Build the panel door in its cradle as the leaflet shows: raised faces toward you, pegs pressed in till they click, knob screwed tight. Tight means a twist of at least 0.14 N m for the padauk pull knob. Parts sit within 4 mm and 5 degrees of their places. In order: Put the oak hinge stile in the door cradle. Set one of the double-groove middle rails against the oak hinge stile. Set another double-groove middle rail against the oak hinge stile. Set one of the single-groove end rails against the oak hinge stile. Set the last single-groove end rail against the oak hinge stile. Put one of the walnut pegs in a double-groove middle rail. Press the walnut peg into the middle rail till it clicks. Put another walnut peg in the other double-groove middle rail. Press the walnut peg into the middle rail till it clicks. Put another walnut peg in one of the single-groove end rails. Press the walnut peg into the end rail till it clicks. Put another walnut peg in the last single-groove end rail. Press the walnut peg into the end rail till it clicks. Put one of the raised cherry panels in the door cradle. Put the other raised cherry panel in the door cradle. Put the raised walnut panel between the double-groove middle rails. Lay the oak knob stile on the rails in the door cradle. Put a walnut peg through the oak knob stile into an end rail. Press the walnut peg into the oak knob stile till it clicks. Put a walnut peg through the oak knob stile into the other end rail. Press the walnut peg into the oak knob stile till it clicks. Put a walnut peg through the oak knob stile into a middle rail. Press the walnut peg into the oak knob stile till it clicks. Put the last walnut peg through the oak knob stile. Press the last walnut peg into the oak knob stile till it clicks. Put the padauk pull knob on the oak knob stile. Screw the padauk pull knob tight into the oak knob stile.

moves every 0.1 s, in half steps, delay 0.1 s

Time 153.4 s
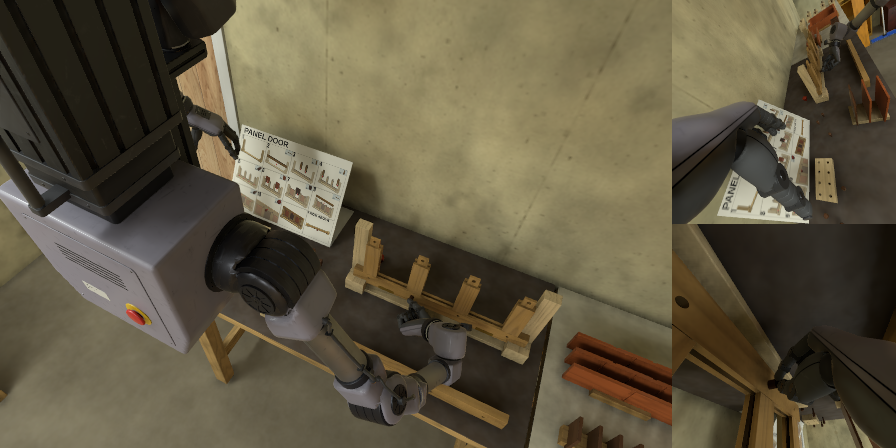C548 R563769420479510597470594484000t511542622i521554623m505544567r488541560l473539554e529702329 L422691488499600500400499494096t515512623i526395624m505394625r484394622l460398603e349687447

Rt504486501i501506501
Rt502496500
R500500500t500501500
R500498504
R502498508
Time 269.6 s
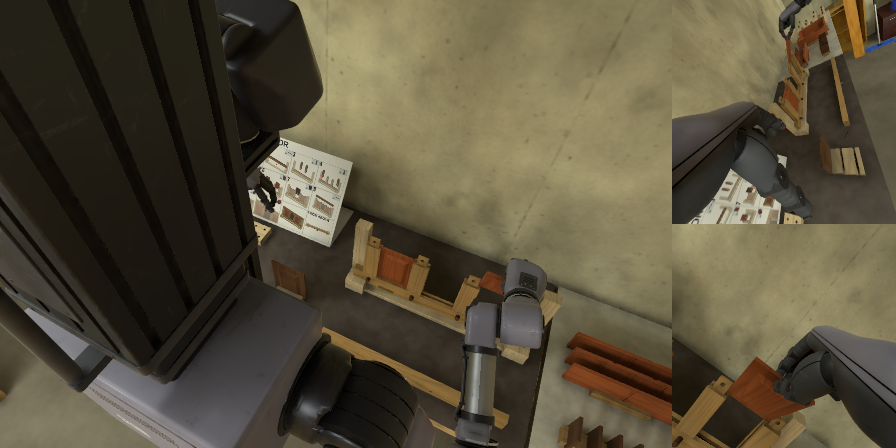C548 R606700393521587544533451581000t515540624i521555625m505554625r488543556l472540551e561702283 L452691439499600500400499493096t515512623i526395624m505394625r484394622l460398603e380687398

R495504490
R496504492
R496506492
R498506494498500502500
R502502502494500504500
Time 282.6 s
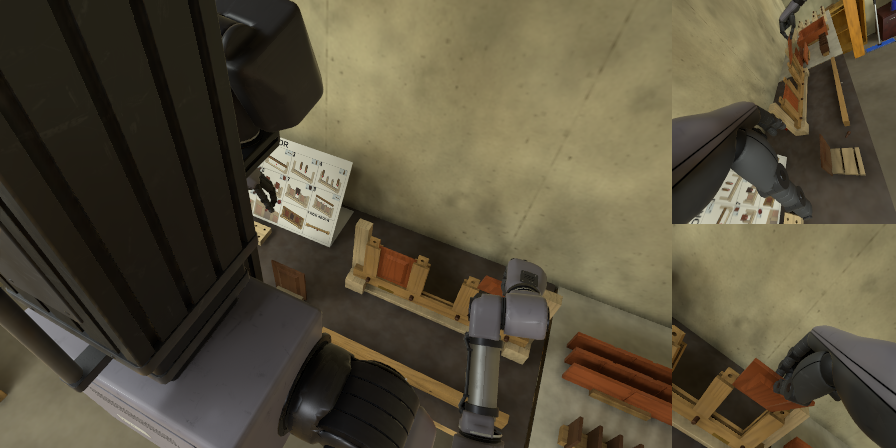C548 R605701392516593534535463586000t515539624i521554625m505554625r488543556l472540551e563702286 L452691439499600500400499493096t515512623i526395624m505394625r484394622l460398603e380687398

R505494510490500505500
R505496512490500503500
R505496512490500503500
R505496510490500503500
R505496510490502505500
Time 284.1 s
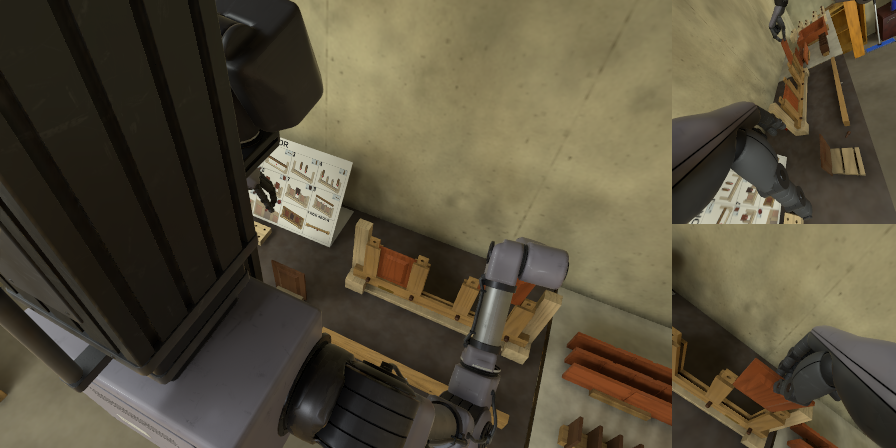C548 R609699401503600508538491592000t515539624i521554625m505554625r488543556l472540551e564698317 L452691439499600500400499493096t515512623i526395624m505394625r484394622l460398603e380687398

R505502510492500504500
R505502510494500504500
R505502512494500502500
R503502510492500502500
R503502510494500504500i498481491
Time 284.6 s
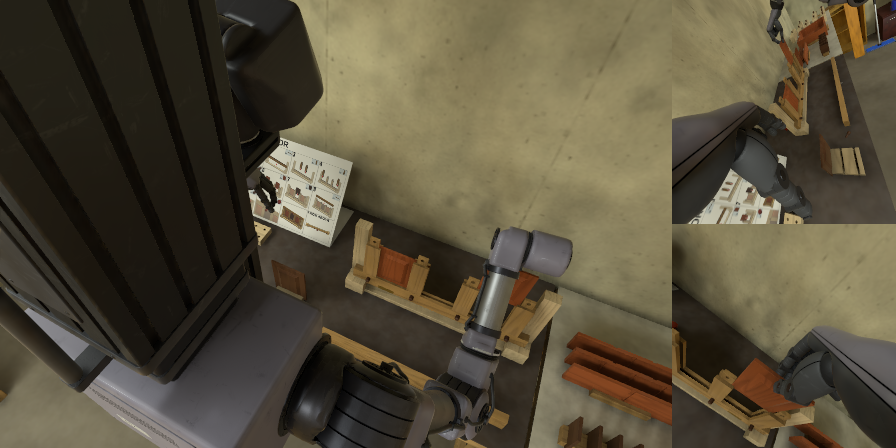C548 R611700403501600502538498592000t515539624i521554625m505554625r488543556l472540551e564696323 L452691439499600500400499493096t515512623i526395624m505394625r484394622l460398603e380687398

R504502508496500504500
hold
hold
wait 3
R502500500
hold
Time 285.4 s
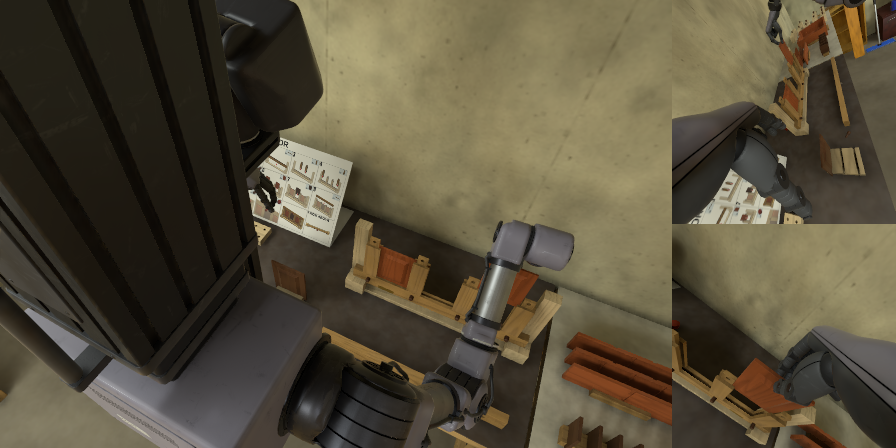C548 R611700404499600499539501592000t515539624i521554625m505554625r488543556l472540551e564695327 L452691439499600500400499493096t515512623i526395624m505394625r484394622l460398603e380687398

hold
hold
R500508500
R502518500
R502536500
R500550502498500500500
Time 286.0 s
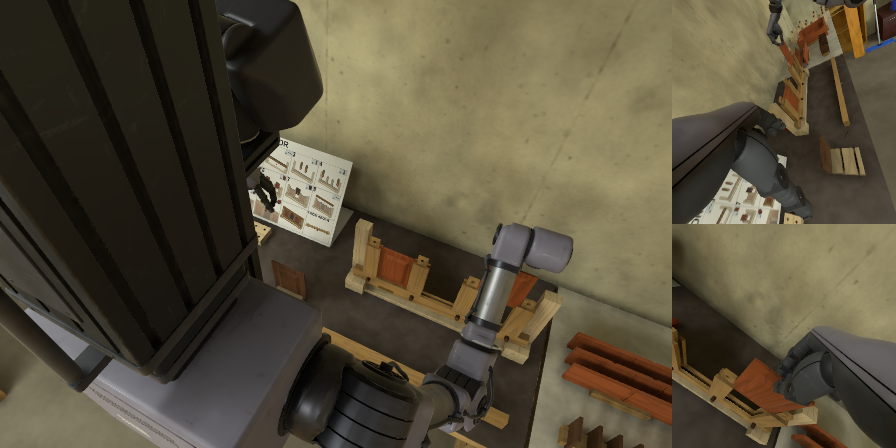C548 R612703404499600499539501592000t515539624i521554625m505554625r488543556l472540551e563695326 L452691439499600500400499493096t515512623i526395624m505394625r484394622l460398603e380687398

R500558504
R502562504
R502564502
R500562504500500500500
R502558504
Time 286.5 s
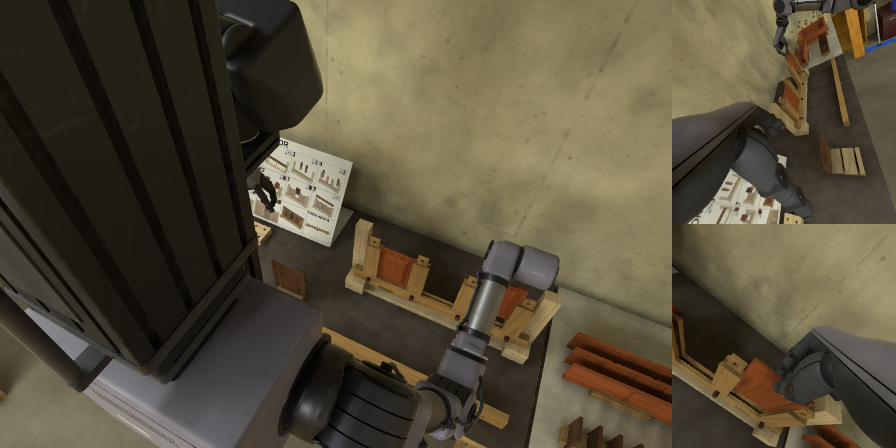C548 R612720405498600498538502592000t515539624i521554625m505554625r488543556l472540551e559699324 L452691439499600500400499493096t515512623i526395624m505394625r484394622l460398603e380687398

R502550502498500500500
R500540500
R500530500
R500516500
R500508500
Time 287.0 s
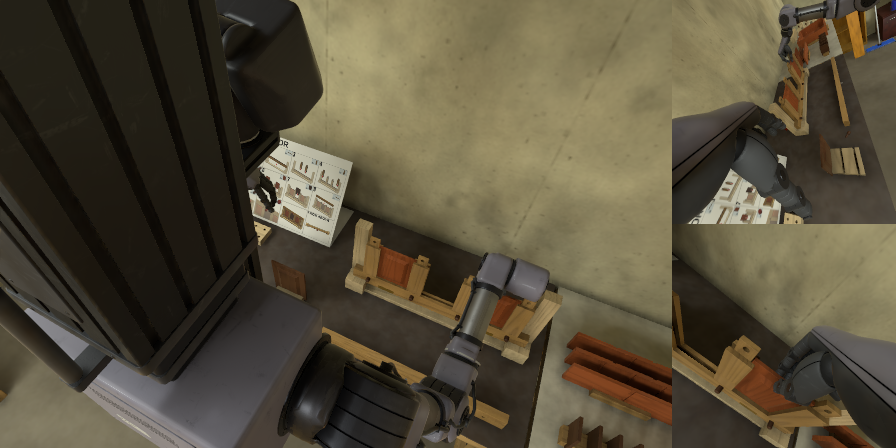C548 R612731406498600497538503592000t515539624i521554625m505554625r488543556l472540551e556701323 L452691439499600500400499493096t515512623i526395624m505394625r484394622l460398603e380687398

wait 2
Rt503527488i499485493m500489494
Rt501510497i500495498m500496498
Rt500499500i500501500m500501500
R500504500
Ri500501500m500501500
Rt500500499i500501500m500501500
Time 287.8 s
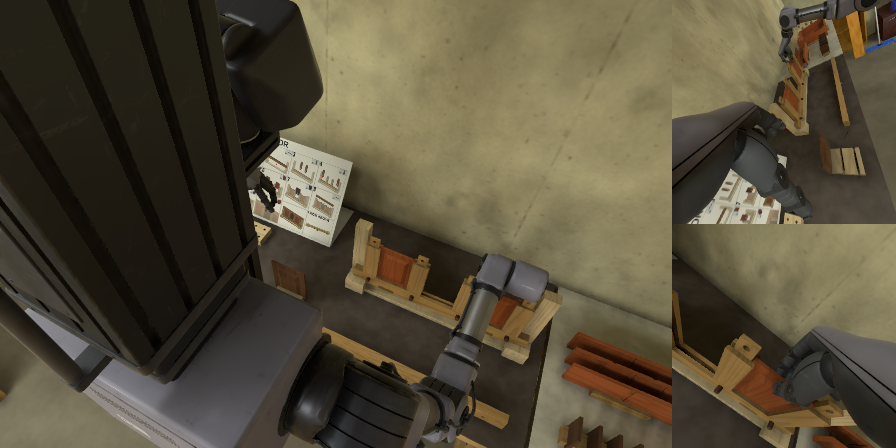C548 R612732406498600497538503592004t515537625i521556625m505555625r488543556l472540551e556701323 L452691439499600500400499493096t515512623i526395624m505394625r484394622l460398603e380687397

Rt500498500i500503500m500503500
Rt500493500i501507500m500507500r500499503l500499502
Rt500490500i501509500m500509500r500498506l501498505
Rt500493500i501506500r500497507l501497506
Rr500498506l500498506
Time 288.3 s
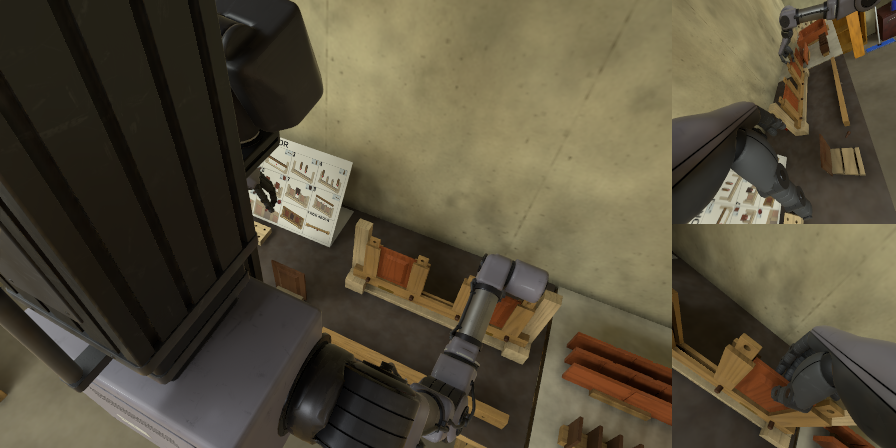C548 R612732406498600497538503592019t515530624i522564625m505563625r488542560l473539554e556701323 L452691439499600500400499493096t515512623i526395624m505394625r484394622l460398603e380687398

Rr500499504
R500498500r500500503
R500494500l500500501
R500486500
R498476500
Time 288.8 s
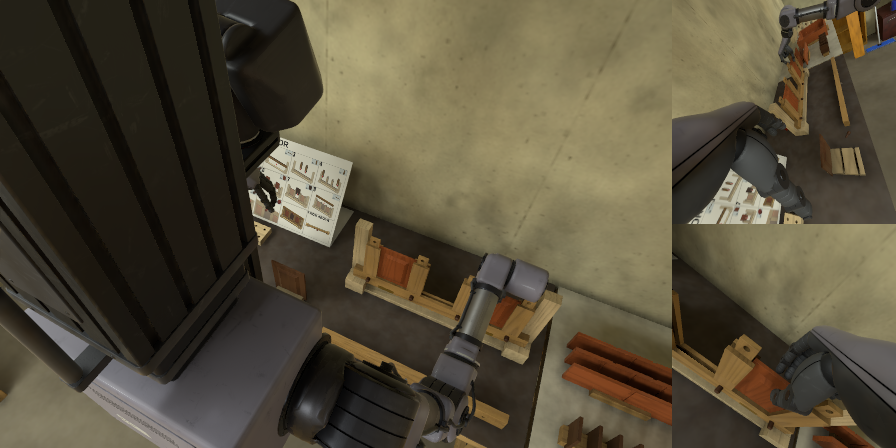C548 R612731406498600497538503592022t514528624i522565625m505565625r489540566l473537559e556701323 L452691439499600500400499493096t515512623i526395624m505394625r484394622l460398603e380687398

R496466496
R485464485
R471472476502500500500
R450488467504500498500
R436504462506502498500
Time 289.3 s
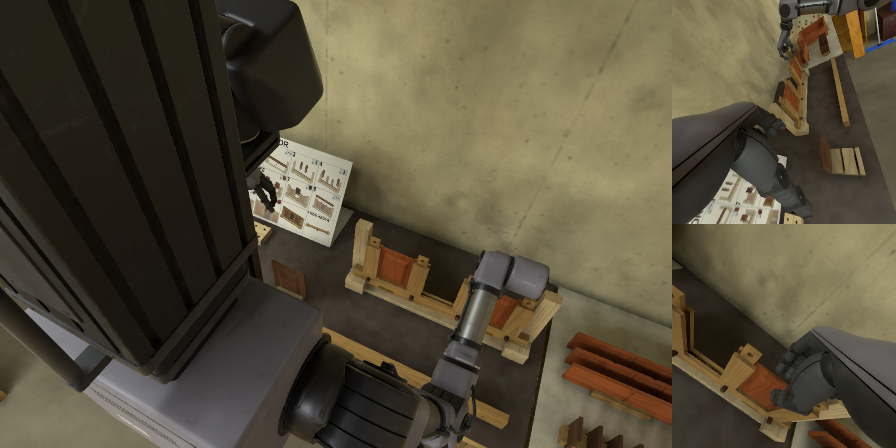C548 R607723402499600499539502592022t514528624i522565625m505565625r489540566l473537559e556702320 L452691439499600500400499493096t515512623i526395624m505394625r484394622l460398603e380687398

R432516468508502496500
R439520476508502496500
R453518487508500498500
R470514492506500498500
R488506497
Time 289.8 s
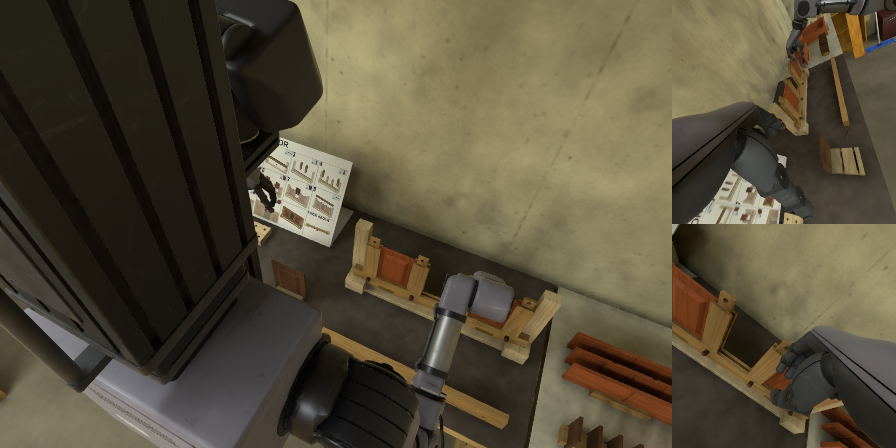C548 R591727396503600507540493591022t514528624i522565625m505565625r489540566l473537559e541711308 L452691439499600500400499493096t515512623i526395624m505394625r484394622l460398603e380687398

hold
hold
hold
hold
B499505500
B498513500
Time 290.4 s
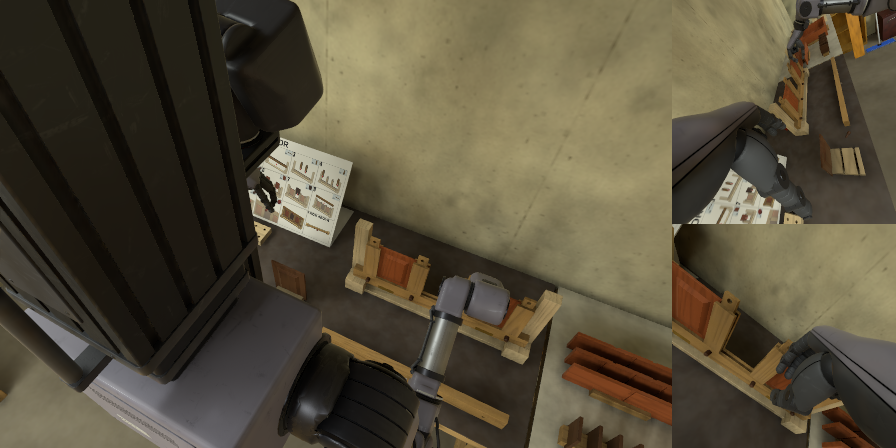C548 R591727396503600507540493591022t514528624i522565625m505565625r489540566l473537559e539711308 L452691439499600500400499493096t515512623i526395624m505394625r484394622l460398603e379687398

B497522500
B496531500
B495540500
B494547500
B493553500
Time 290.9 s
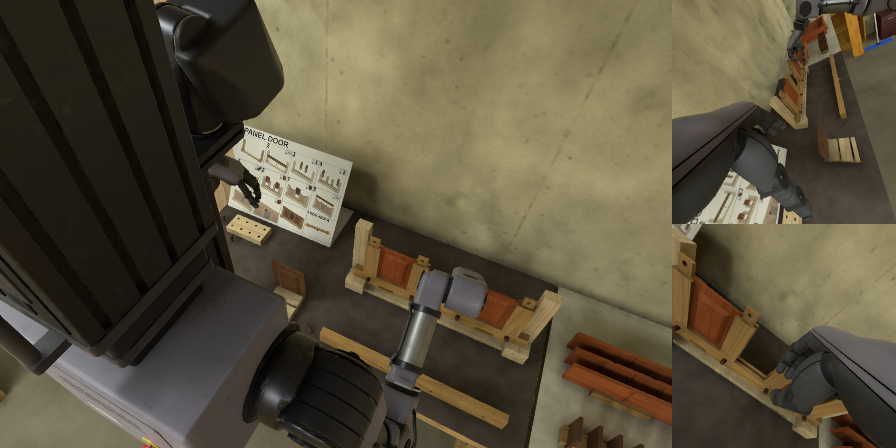C548 R578727400502600507540493591022t514528624i522565625m505565625r489540566l473537559e527711312 L440691443499600500400499493096t515512623i526395624m505394625r484394622l460398603e367687402

B492558500
B491563500
B490567500
B491567500
B491568499
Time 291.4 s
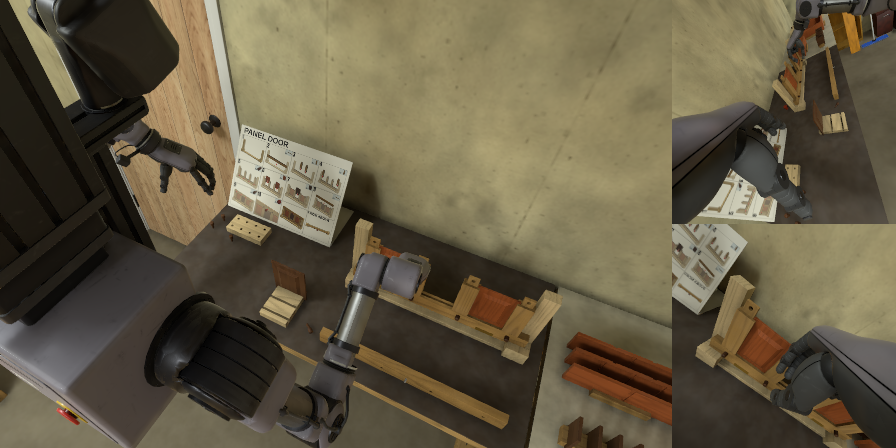C548 R547727410502600507540493591022t514528624i522565625m505565625r489540566l473537559e496711322 L408691453499600500400499493096t515512623i526395624m505394625r484394622l460398603e336687412

R498500502 B491567500
B491566500
B491562500
B492557500
B493552500
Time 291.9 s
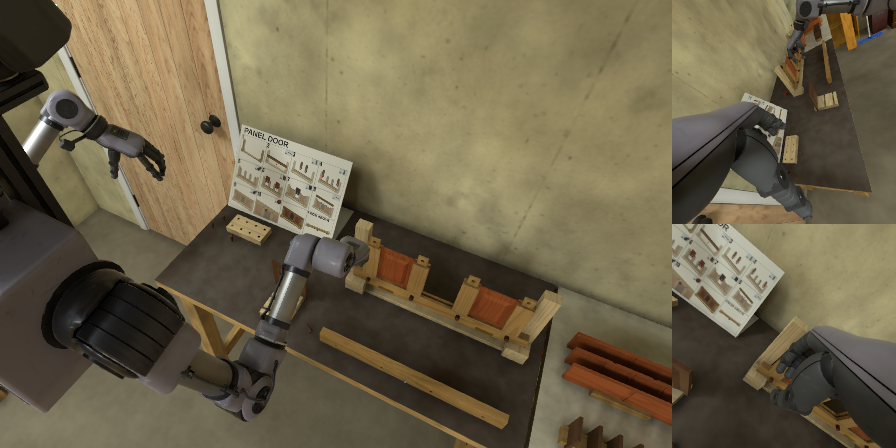C548 R512727422502600507540493591022t514528624i522565625m505565625r489540566l473537559e461711334 L373691465499600500400499493096t515512623i526395624m505394625r484394622l460398603e301687424

B494545500
B495538500
B496530500
B497521500
B498513500
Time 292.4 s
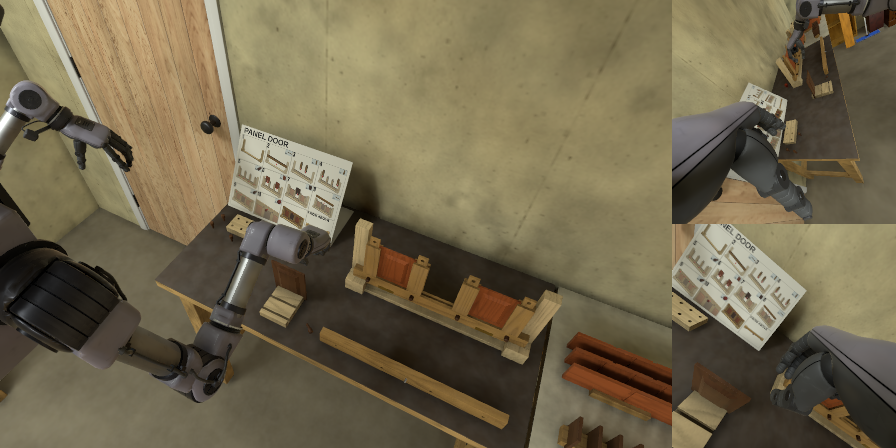C548 R489727430502600507540493591022t514528624i522565625m505565625r489540566l473537559e438711342 L350691473499600500400499493096t515512623i526395624m505394625r484394622l460398603e278687431

hold
hold
hold
hold
hold
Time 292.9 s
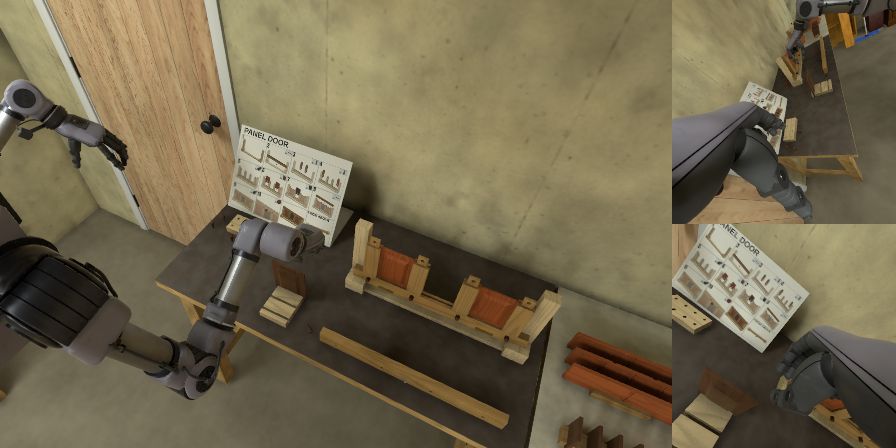C548 R486727430502600507540493591022t514528624i522565625m505565625r489540566l473537559e435711342 L348691474499600500400499493096t515512623i526395624m505394625r484394622l460398603e275687432

hold
R494506502
R484512505
R471524508502500498500
R461536512
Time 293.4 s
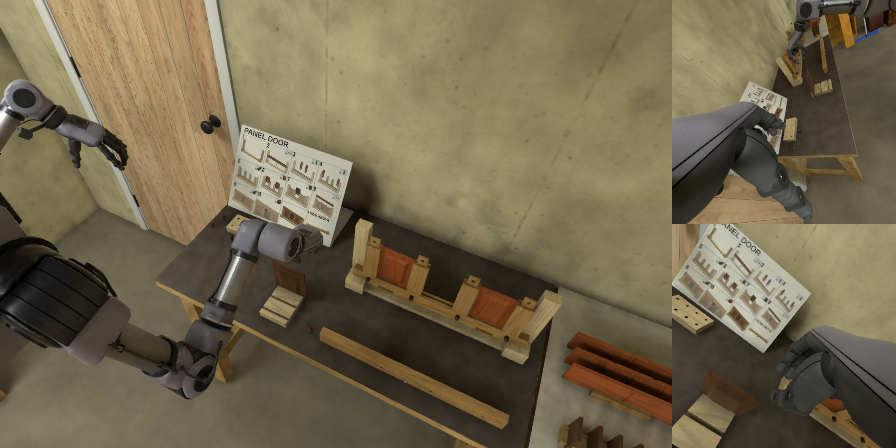C548 R484728431502600507540493591022t514528624i522565625m505565625r489540566l473537559e433712343 L348691474499600500400499493096t515512623i526395624m505394625r484394622l460398603e275687432

R457542511
R459540510
R470530506
R482518505
R490510501
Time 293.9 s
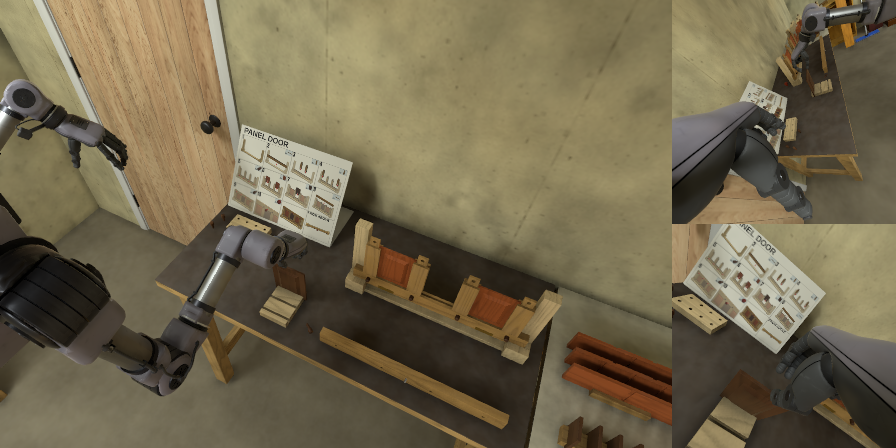C548 R474739434503600508540492591022t514528624i522565625m505565625r489540566l473537559e418714345 L348691474499600500400499493096t515512623i526395624m505394625r484394622l460398603e275687432

hold
hold
hold
hold
R502504500502500498500
R502512500
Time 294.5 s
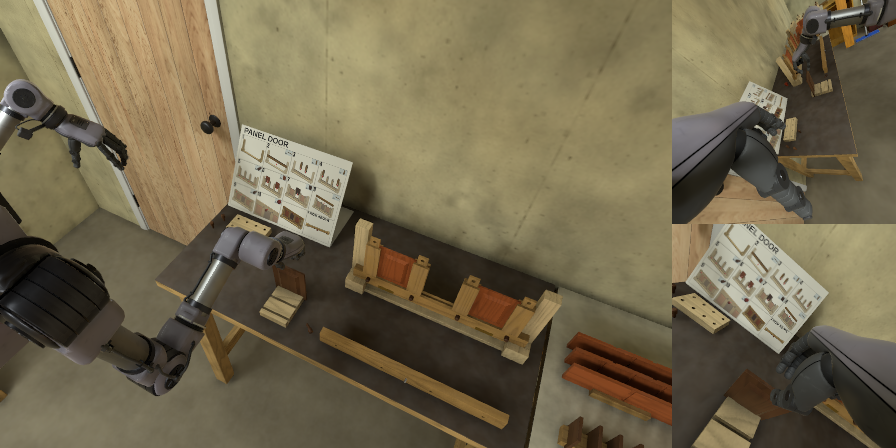C548 R473739434503600508540492591022t514528624i522565625m505565625r489540566l473537559e417714345 L348691474499600500400499493096t515512623i526395624m505394625r484394622l460398603e275687432

R500522500
R502528500502500500500
R500530500
R500528498
R500520500
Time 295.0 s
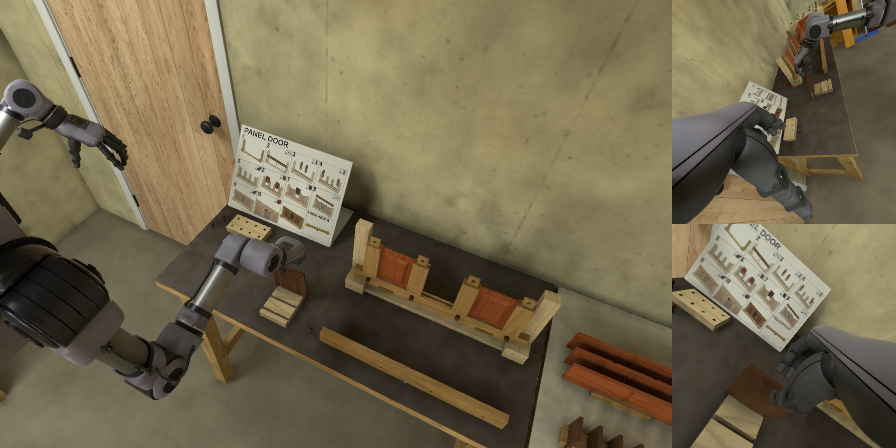C548 R474746434504599509540490591022t514528624i522565625m505565625r489540566l473537559e417715343 L348691474499600500400499493096t515512623i526395624m505394625r484394622l460398603e275687432

R500510500
hold
hold
R500502500t501502500i500499500m500499500
Rt501505500i500496500m500496500
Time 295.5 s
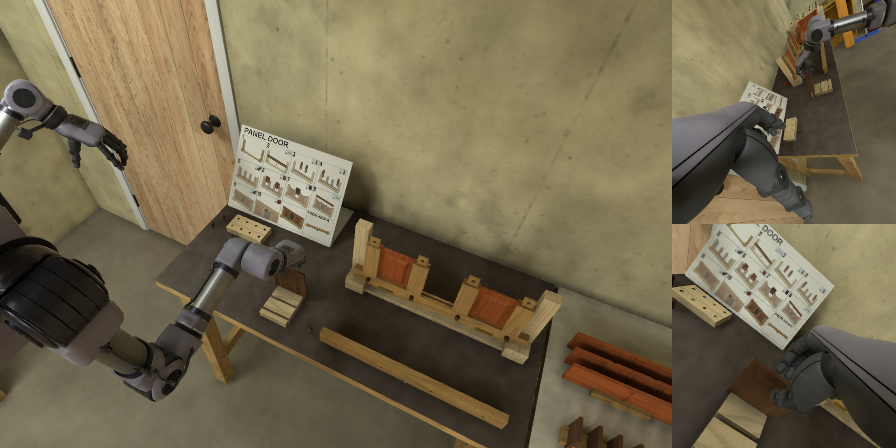C548 R474748434504599509540490591022t515528624i522565625m505565625r489540566l473537559e417715342 L348691474499600500400499493096t515512623i526395624m505394625r484394622l460398603e275687432

R500500500
Rt500505500i500495500m500496500
Rt500504500i500495500m500496500
Rt500504500i500495500m500496500
Rt500504500i500495500m500495500
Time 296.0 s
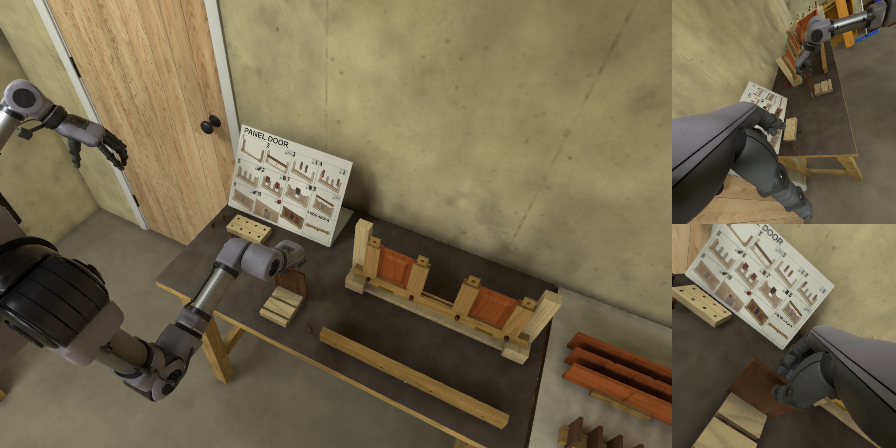C548 R474748434504599509540490591011t515534624i522560625m505560625r489540566l473537559e417715342 L348691474499600500400499493096t515512623i526395624m505394625r484394622l460398603e275687432

Rt500504500i500495500m500495500
Rt500504500i500495500m500495500
Rt499500500i500499500m500495500
Rt500507498i500496499m500498499
Rt502522491i499489495m500492495r500500498l500500498
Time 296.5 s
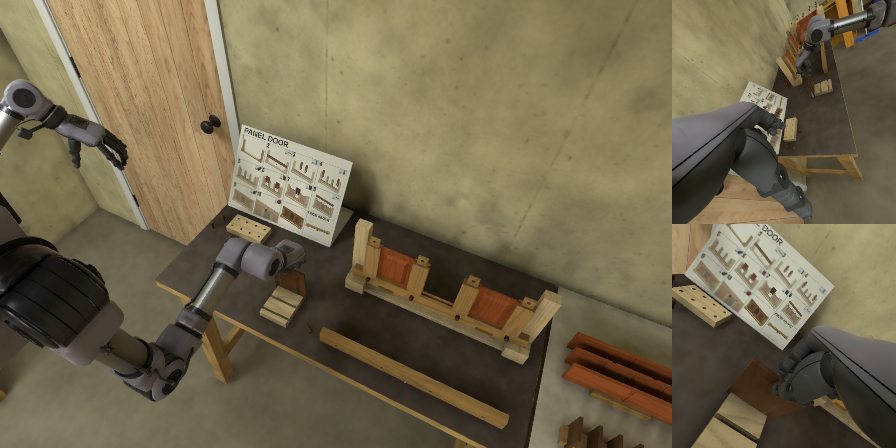C548 R474748434504599509540490591003t515536625i521555626m505554626r489540566l473537559e417715342 L348691474499600500400499493096t515512623i526395624m505394625r484394622l460398603e275687432

Rt505535483i499483492m500487491r500500497
Rt505537480i498480490m500484490l500500497
Rr500500497
R500498500r500500497l500500498
R500492500t506535481l500500498
R500482500r500500497l500500498
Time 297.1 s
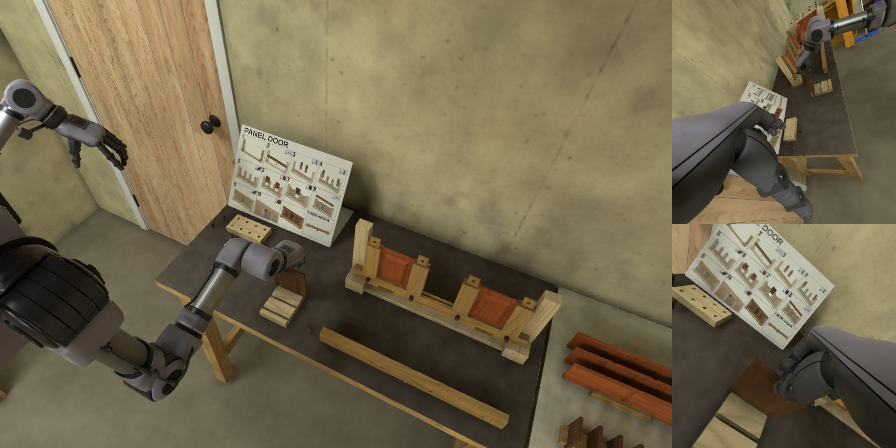C548 R474748434504599509540490591000t514539624i521554625m505554625r489540562l473537556e417715342 L348691474499600500400499493096t515512623i526395624m505394625r484394622l460398603e275687432

R504462498
R512444495r500501497l500501498
R525426487498500500500
R535412480
R548404475504500498500r500501498l500501498
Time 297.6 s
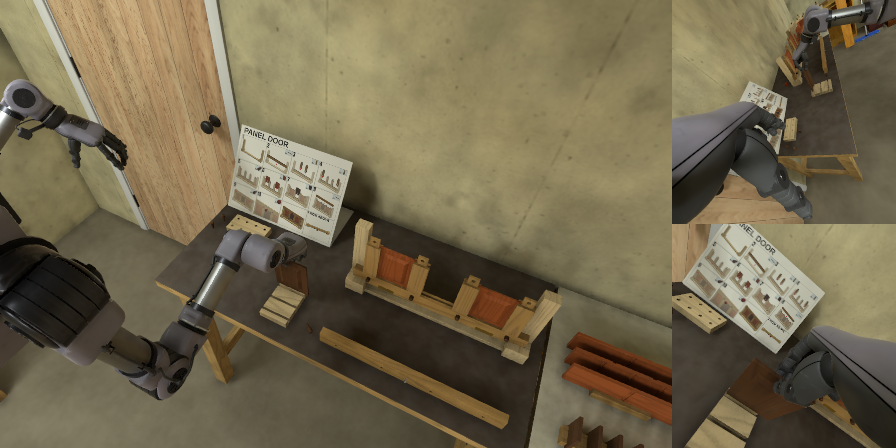C548 R476736432504600509540490591000t515539624i521554625m505554625r488541558l473538553e421714343 L348691474499600500400499493096t515512623i526395624m505394625r484394622l460398603e275687432

R552402471508500494500
R550404471515500491500
R548408473521502487500
R542416472523502485500
R533430476521500487500
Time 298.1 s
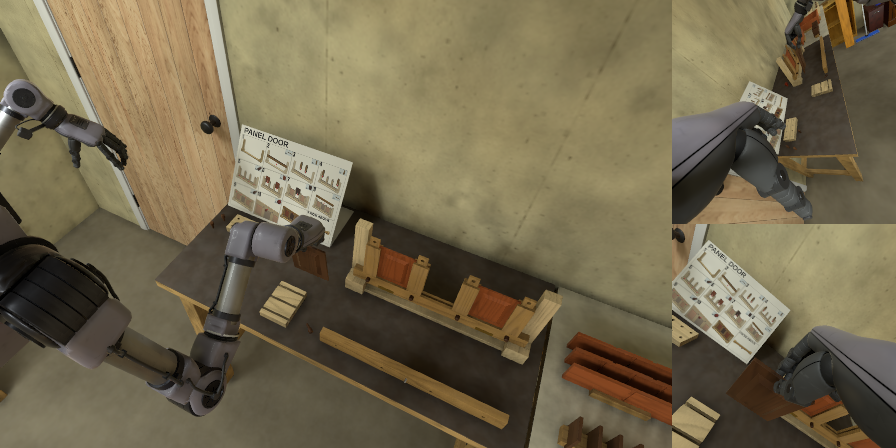C548 R489710425511597519539478589000t515539624i521554625m505554625r488542556l472539551e443710332 L348691474499600500400499493096t515512623i526395624m505394625r484394622l460398603e275687432

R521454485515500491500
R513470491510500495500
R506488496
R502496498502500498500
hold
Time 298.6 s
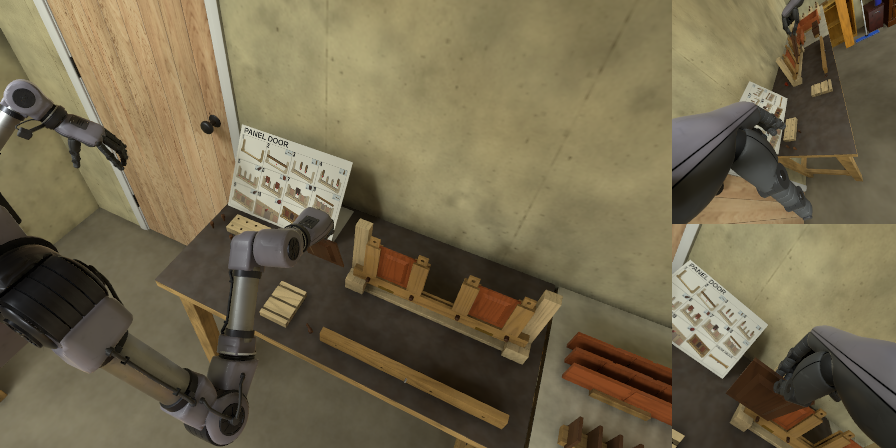C548 R495698422519593531537464586000t515539624i521554625m505554625r488542556l472539551e455703319 L348691474499600500400499493096t515512623i526395624m505394625r484394622l460398603e275687432

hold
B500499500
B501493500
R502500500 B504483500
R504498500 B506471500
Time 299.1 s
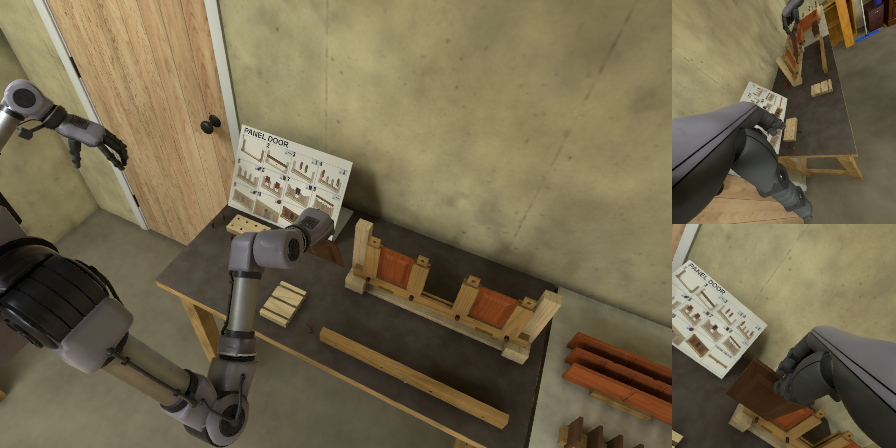C548 R496698422519593531537464585000t515539624i521554625m505554625r488542556l472539551e456703319 L348691473499600500400499493096t515512623i526395624m505394625r484394622l460398603e276687432

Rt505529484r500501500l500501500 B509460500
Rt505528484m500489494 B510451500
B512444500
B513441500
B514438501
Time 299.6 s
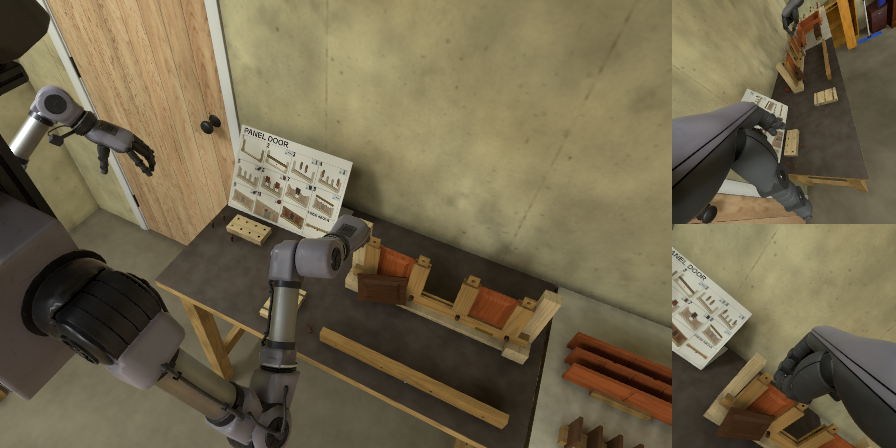C548 R519698416519593531537464585000t514546622i521552625m505549622r488543556l472540551e478703313 L371691468499600500400499493096t515512623i526395624m505394625r484394622l460398603e298687426

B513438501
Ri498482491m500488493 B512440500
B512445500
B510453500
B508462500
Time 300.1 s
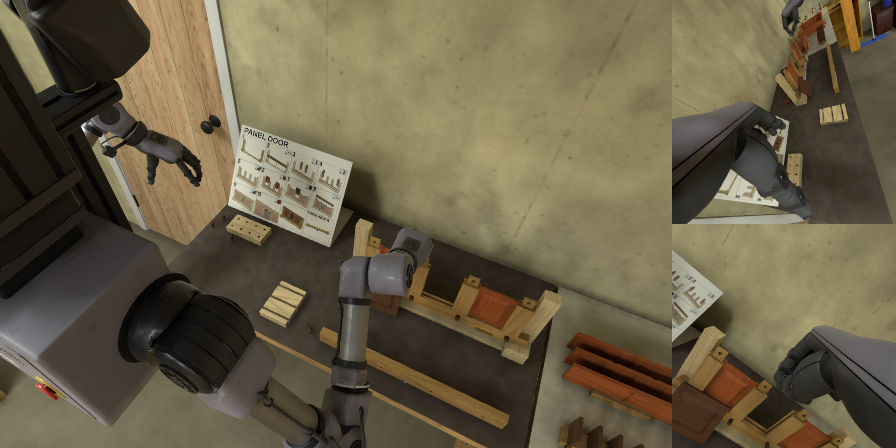C548 R552698408519593531537464585000t514546622i521552625m505548623r488543556l472540551e511703305 L404691459499600500400499493096t515512623i526395624m505394625r484394622l460398603e331687418

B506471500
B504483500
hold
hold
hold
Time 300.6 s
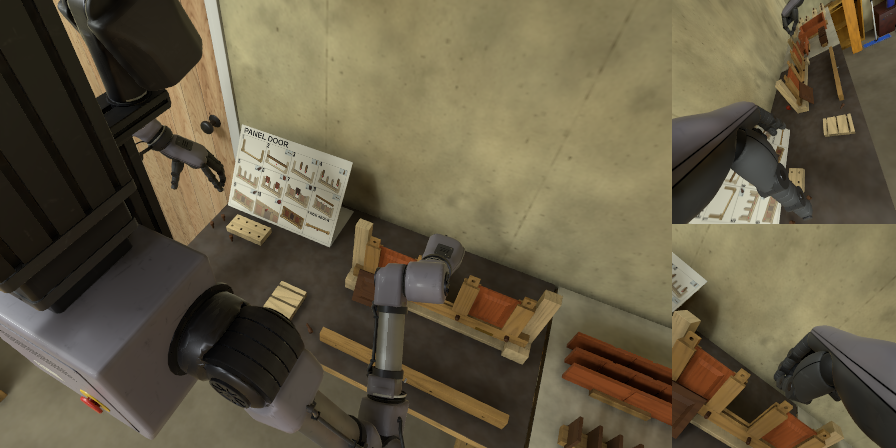C548 R565698405519593531537464586000t514546622i521552625m505549623r488543556l472540551e525703302 L417691456499600500400499493096t515512623i526395624m505394625r484394622l460398603e345687415

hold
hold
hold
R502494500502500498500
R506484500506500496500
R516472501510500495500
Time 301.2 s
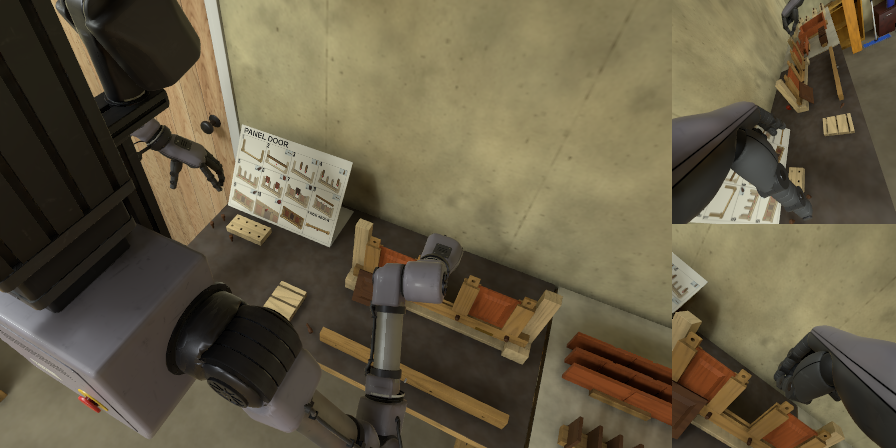C548 R564698405520593532537463585000t514546622i521552625m505549623r488543556l472540551e524703302 L417691456499600500400499493096t515512623i526395624m505394625r484394622l460398603e344687415

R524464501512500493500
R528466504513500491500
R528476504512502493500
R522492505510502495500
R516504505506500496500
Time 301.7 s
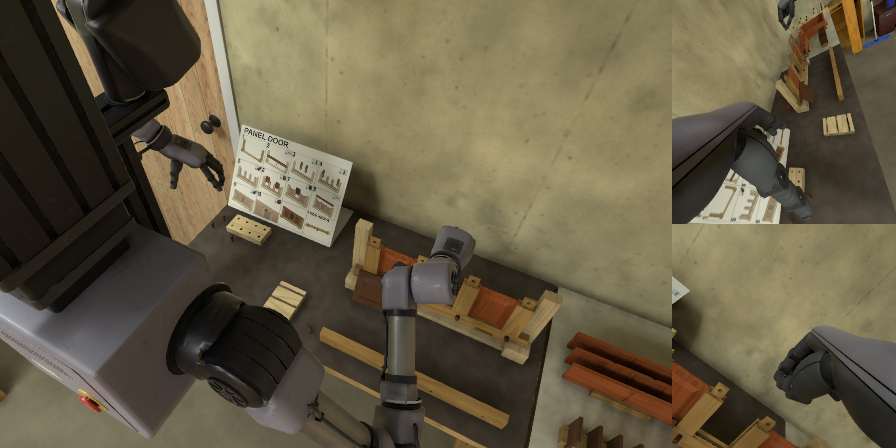C548 R571690406526587541534452581000t514546622i521552625m505549623r488543556l472540551e532697296 L417691456499600500400499493096t515512623i526395624m505394625r484394622l460398603e344687415

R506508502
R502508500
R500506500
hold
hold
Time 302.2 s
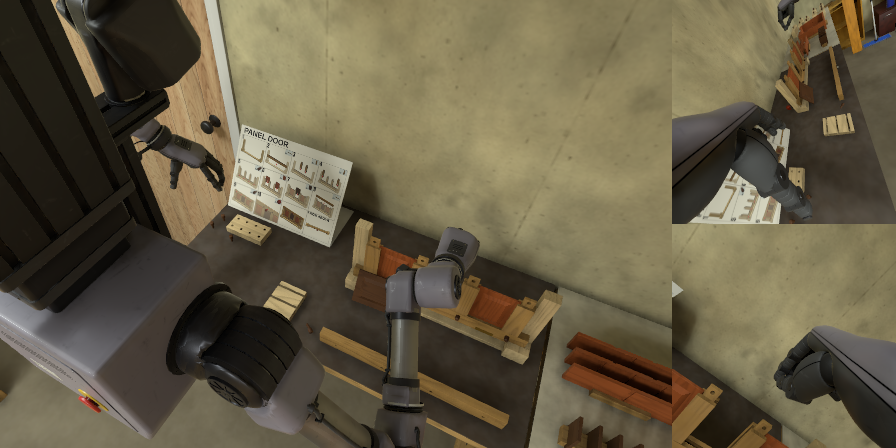C548 R573691406527586544534449579000t514546622i521552625m505549623r488543556l472540551e532697295 L417691456499600500400499493096t515512623i526395624m505394625r484394622l460398603e344687415

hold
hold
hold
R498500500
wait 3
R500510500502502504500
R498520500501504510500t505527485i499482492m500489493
